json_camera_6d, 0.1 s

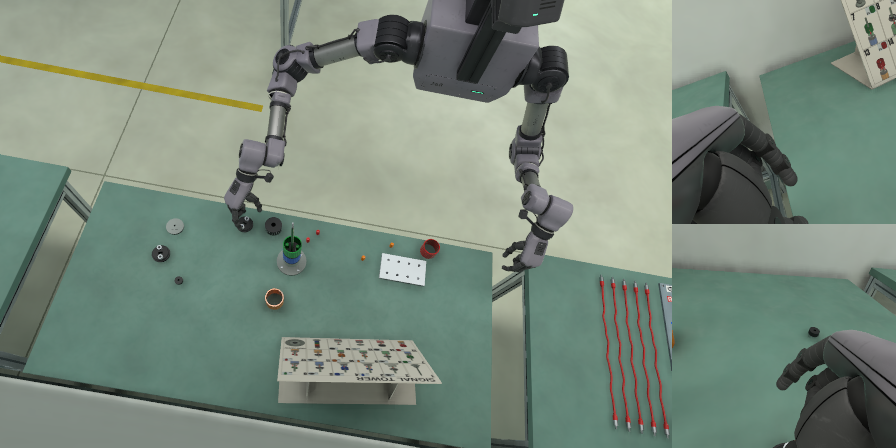R -284 -22 1459, 18 62 77, -72 61 -32, 48, tips 15 3 124, 24 90 126, 5 43 74, -11 40 66, -27 38 59. L 544 118 1430, -39 32 86, 6 -92 38, 14, tips 15 -26 125, 22 -67 126, 5 -43 74, -11 -40 66, -27 -37 59. Base. Camera 1452, 10 -40 -91
{"right": {"position": [-0.284, -0.022, 1.459], "rotation": [0.665, 0.499, -0.556, -0.725, 0.610, -0.321], "gripper": 0.048, "thumb": [0.015, 0.003, 0.124], "index": [0.024, 0.090, 0.126], "middle": [0.005, 0.043, 0.074], "ring": [-0.011, 0.040, 0.066], "little": [-0.027, 0.038, 0.059]}, "left": {"position": [0.544, 0.118, 1.430], "rotation": [-0.917, -0.201, -0.344, 0.061, -0.924, 0.377], "gripper": 0.014, "thumb": [0.015, -0.026, 0.125], "index": [0.022, -0.067, 0.126], "middle": [0.005, -0.043, 0.074], "ring": [-0.011, -0.040, 0.066], "little": [-0.027, -0.037, 0.059]}, "base": [0.000, 0.000, 0.000]}

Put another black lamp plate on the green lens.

{"right": {"position": [-0.299, -0.036, 1.477], "rotation": [0.545, 0.580, -0.605, -0.828, 0.487, -0.278], "gripper": 0.048, "thumb": [0.015, 0.004, 0.124], "index": [0.025, 0.090, 0.126], "middle": [0.005, 0.044, 0.074], "ring": [-0.011, 0.040, 0.066], "little": [-0.028, 0.038, 0.059]}, "left": {"position": [0.544, 0.118, 1.430], "rotation": [-0.918, -0.200, -0.343, 0.061, -0.924, 0.377], "gripper": 0.014, "thumb": [0.015, -0.026, 0.125], "index": [0.023, -0.067, 0.126], "middle": [0.005, -0.043, 0.074], "ring": [-0.011, -0.040, 0.066], "little": [-0.027, -0.037, 0.059]}, "base": [0.000, 0.000, 0.000]}
